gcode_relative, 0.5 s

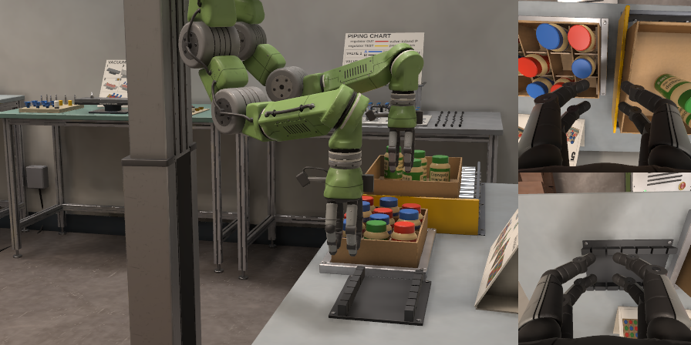R 363 -441 62, 0 0 -100, 9 100 0, 24, tips 19 -20 146, 18 20 146, -18 20 146, -18 -20 147. L 469 100 119, 0 -1 -100, 10 100 -1, 44, tips 18 30 146, 18 -30 147, -18 -30 147, -18 30 147. Base. Camera 454 -1881 474, -17 97 -19, 99 17 -1

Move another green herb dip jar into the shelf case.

T1 G91 G1 X0.0 Y0.0 Z0.0 A0.0 B0.0 C0.0 S24.2
T2 G91 G1 X22.5 Y117.2 Z16.9 A0.0 B0.0 C0.0 S44.8
